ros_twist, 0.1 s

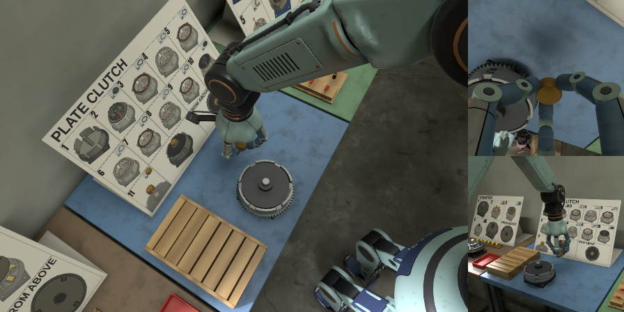R 479 147 93, 0 0 -100, 29 -96 0, 23, tips 0 -16 146, 18 10 146, -18 10 146. Base. Camera 219 334 747, 34 -22 -91, -64 -77 -6

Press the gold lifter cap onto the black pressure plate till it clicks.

twist: {linear: {x: -0.071, y: 0.006, z: 0.059}, angular: {x: 0.02, y: -0.04, z: -0.28}}
gripper: {position: 0.008}
thumb: {thumb_x: 0.000, thumb_y: 0.000, thumb_z: 0.000}
index: {index_x: 0.000, index_y: 0.000, index_z: 0.000}
middle: {middle_x: 0.000, middle_y: 0.000, middle_z: 0.000}
cmd_vel: {linear: {x: 0.000, y: 0.000}, angular: {z: 0.00}}
